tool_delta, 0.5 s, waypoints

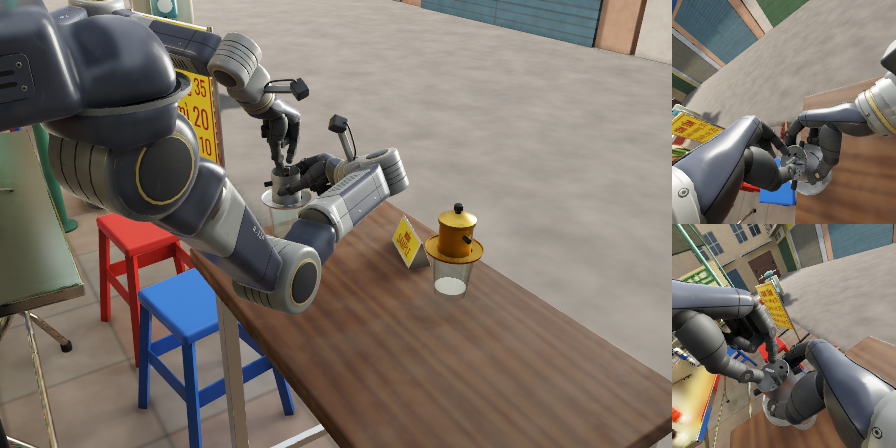R -89 501 1080, -87 47 14, 15 0 99, 49, tips 16 15 124, 24 79 125, 7 79 126, -10 43 56, -22 42 51. L -94 452 1079, 0 100 0, -45 0 -89, 7, tips 15 -31 124, 16 -62 125, 7 -44 74, -9 -41 66, -21 -39 59. Base. Camera 1437, 0 48 88, 100 0 0

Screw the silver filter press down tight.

R498499501499501501486t500524495i498487499m500488497r500500500l501500501 L499500514500500504494t500495501i500503501m500500500r500500500l500500499 B500500500
